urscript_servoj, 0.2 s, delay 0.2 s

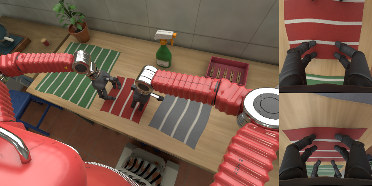R joints 101 18 -102 106 91 -61 -95, 440 64 21, -1 29 -96, -100 -4 0, 50, tips 18 -33 147, 18 33 147, -18 33 147, -18 -33 147. L joints 111 61 -116 121 -82 60 -122, 436 213 21, 0 -29 -96, -100 -3 1, 50, tips 18 33 146, 18 -33 147, -18 -33 147, -18 33 147. Torso joints 335. Camera 201 -158 687, 36 32 -88, 40 -90 -16
servoj([1.7567, 0.3143, -1.7886, 1.8492, 1.5966, -1.0654, -1.6633]) # right
rq_move(154) # right
set_thumb([0.018, -0.033, 0.147]) # right
set_index([0.018, 0.033, 0.147]) # right
set_middle([-0.018, 0.033, 0.147]) # right
set_ring([-0.018, -0.033, 0.147]) # right
servoj([1.9418, 1.0590, -2.0280, 2.1201, -1.4268, 1.0468, -2.1374]) # left
rq_move(155) # left
set_thumb([0.018, 0.033, 0.146]) # left
set_index([0.018, -0.033, 0.147]) # left
set_middle([-0.018, -0.033, 0.147]) # left
set_ring([-0.018, 0.033, 0.147]) # left
set_torso([0.335])

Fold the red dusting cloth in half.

rq_move(170) # right
set_thumb([0.018, -0.028, 0.147]) # right
set_index([0.018, 0.028, 0.147]) # right
set_middle([-0.018, 0.028, 0.147]) # right
set_ring([-0.018, -0.028, 0.147]) # right
servoj([1.9396, 1.0587, -2.0289, 2.1190, -1.4277, 1.0452, -2.1381]) # left
rq_move(172) # left
set_thumb([0.018, 0.028, 0.146]) # left
set_index([0.018, -0.028, 0.147]) # left
set_middle([-0.018, -0.028, 0.147]) # left
set_ring([-0.018, 0.028, 0.147]) # left
